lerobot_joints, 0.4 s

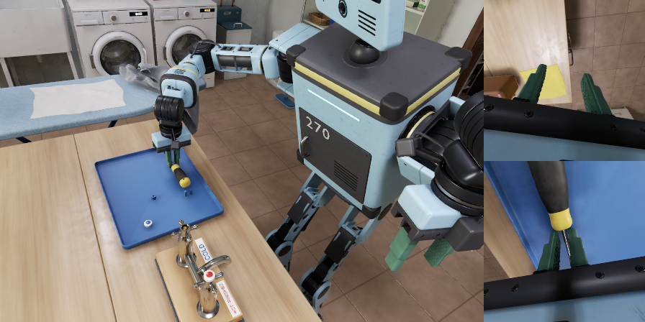R joints 88 65 -82 111 77 -82 -40, 432 -340 879, 0 0 -100, 100 -6 0, 14. L joints 158 67 -109 108 -65 109 108, 389 373 1208, 1 1 -100, -91 42 0, 52. Torso joints 458. Base. Camera 755 427 1563, -49 -61 -63, -82 57 9
{"right_j1.pos": 87.7, "right_j2.pos": 64.8, "right_j3.pos": -81.7, "right_j4.pos": 111.4, "right_j5.pos": 76.7, "right_j6.pos": -82.4, "right_j7.pos": -39.5, "right_grip.pos": 13, "left_j1.pos": 158.3, "left_j2.pos": 66.7, "left_j3.pos": -108.7, "left_j4.pos": 108.4, "left_j5.pos": -64.9, "left_j6.pos": 108.5, "left_j7.pos": 107.5, "left_grip.pos": 47, "t1.pos": 457.8, "forward.pos": 0.0, "left.pos": 0.0, "turn_left.pos": 0.0}

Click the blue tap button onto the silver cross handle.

{"right_j1.pos": 92.9, "right_j2.pos": 62.3, "right_j3.pos": -77.9, "right_j4.pos": 111.1, "right_j5.pos": 81.3, "right_j6.pos": -89.9, "right_j7.pos": -38.3, "right_grip.pos": 13, "left_j1.pos": 158.2, "left_j2.pos": 66.7, "left_j3.pos": -108.8, "left_j4.pos": 108.4, "left_j5.pos": -64.9, "left_j6.pos": 108.5, "left_j7.pos": 107.4, "left_grip.pos": 47, "t1.pos": 457.8, "forward.pos": -0.1, "left.pos": 0.1, "turn_left.pos": 0.0}
